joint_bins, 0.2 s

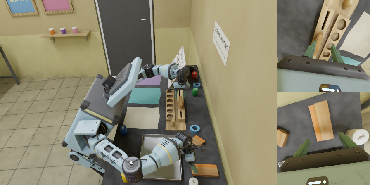R joints 126 42 -88 84 78 -79 43, 667 -270 77, 34 0 -94, 0 -100 1, 96. L joints 136 37 -88 72 -78 103 -43, 601 258 159, -8 -6 -100, -98 -16 9, 49. Torso joints 306. Base. Camera 518 -1008 1112, -15 80 -58, 99 12 -9

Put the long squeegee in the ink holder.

125 127 128 126 126 131 128 223 130 120 133 120 142 135 154 111 128 128 128 128
